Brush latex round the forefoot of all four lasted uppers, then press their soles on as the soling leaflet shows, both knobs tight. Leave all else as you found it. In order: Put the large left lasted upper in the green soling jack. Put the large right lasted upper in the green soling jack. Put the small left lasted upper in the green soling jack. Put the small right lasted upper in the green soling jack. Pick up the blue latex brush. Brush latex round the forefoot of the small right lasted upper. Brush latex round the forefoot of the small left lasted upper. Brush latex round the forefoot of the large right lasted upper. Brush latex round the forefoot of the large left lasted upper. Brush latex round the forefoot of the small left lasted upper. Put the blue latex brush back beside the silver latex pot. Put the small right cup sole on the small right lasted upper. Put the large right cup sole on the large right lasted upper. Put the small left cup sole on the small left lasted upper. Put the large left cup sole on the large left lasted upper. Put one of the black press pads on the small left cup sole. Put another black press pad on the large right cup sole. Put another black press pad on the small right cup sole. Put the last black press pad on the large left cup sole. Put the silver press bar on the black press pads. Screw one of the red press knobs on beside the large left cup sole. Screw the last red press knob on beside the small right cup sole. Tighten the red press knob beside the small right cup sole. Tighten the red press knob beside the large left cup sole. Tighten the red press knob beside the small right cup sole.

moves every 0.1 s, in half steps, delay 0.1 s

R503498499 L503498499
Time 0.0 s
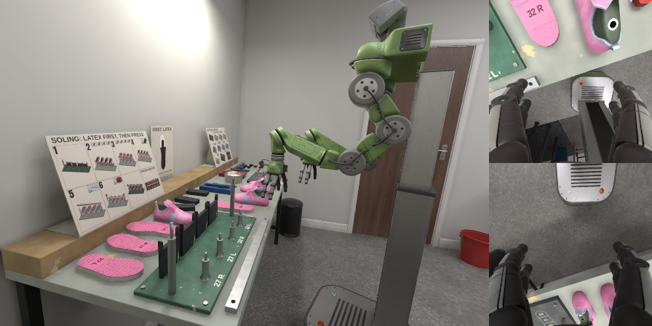C511 R598583567500600500442500418126t518426647i518574647m482574647r482426647e665548541 L540583495500600500558500582126t518574647i518426647m482426647r482574647e607538461

R503494499 L503494499
R503482499e500482500 L503482499e500482500
R501466498e500466500 L501464498e500466500
R501450498e500454500 L500450500e499454502
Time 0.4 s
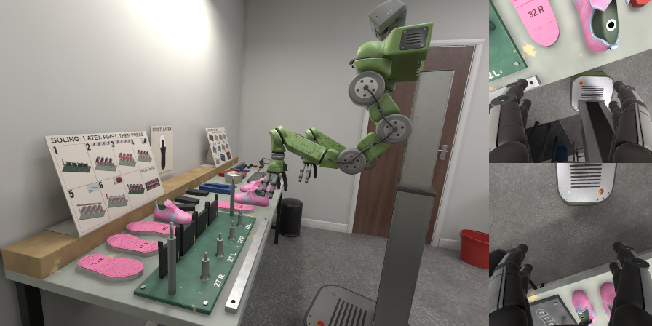C511 R598579567500600500442500418126t518426647i518574647m482574647r482426647e665544541 L540579495500600500558500582126t518574647i518426647m482426647r482574647e607534461

R501444498e500448500 L503444499e499450502
R502444501e500448500 L503446499e500450500
R503450499e500450500 L503450499e500452500
R503452499e500454500 L501452498e500452500
